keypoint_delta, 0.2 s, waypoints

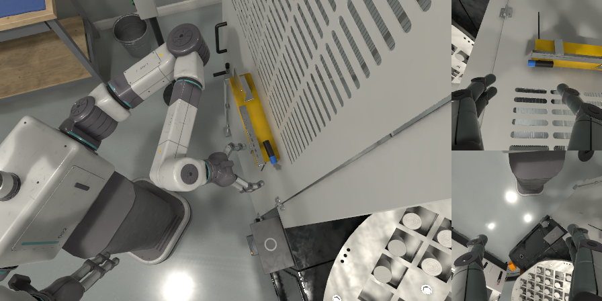R -278 613 -106, 0 100 0, 49 0 87, 126, tips 0 -75 146, 12 74 147, -12 74 147. L 63 781 196, 72 64 25, -33 1 94, 100, tips 0 59 146, 12 -58 147, -12 -58 147. Camera 1270, -1 96 30, 100 1 0

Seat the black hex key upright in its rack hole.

R500500500 L498493497496503504499504496t500500500i500500500m500500500
